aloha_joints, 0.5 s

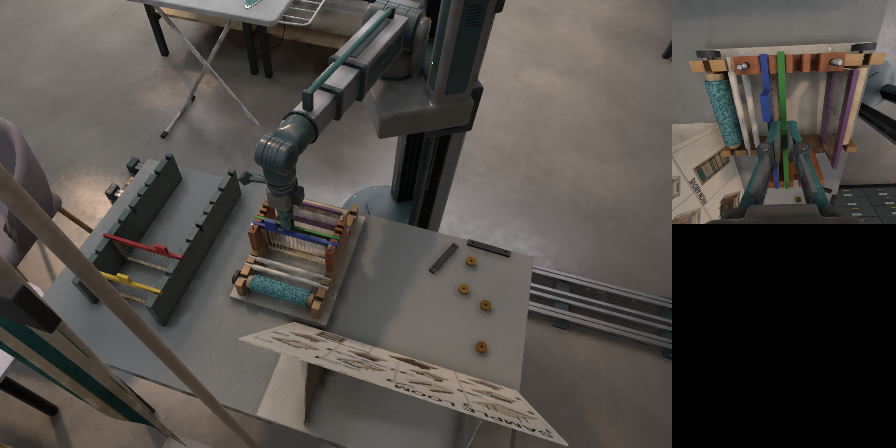R joints -50 95 87 87 0 -95 -99, 458 481 172, 0 0 -100, -52 -86 1, 7. Torso joints 704. Base. Camera 491 1188 1109, -13 -58 -81, -97 22 -1
[-0.867, 1.658, 0.087, 0.087, 0.000, -1.664, -1.731, 0.07, 0.704, 0.000, 0.000, 0.000]

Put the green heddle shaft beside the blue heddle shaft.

[-0.865, 1.658, 0.087, 0.087, 0.000, -1.664, -1.732, 0.21, 0.704, 0.000, 0.000, 0.000]
